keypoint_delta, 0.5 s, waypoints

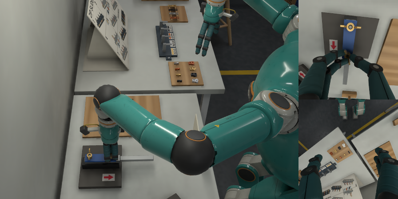R 233 730 1063, 0 100 0, -47 0 -88, 126, tips 0 -75 146, 12 74 147, -12 74 147. L -88 900 693, 0 100 0, -9 0 100, 4, tips 0 12 145, 12 -14 146, -12 -6 145. Camera 971, 2 69 72, 100 -3 0

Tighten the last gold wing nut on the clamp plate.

R500500500 L499500500515499486481499509t500487494i500508497m500506497
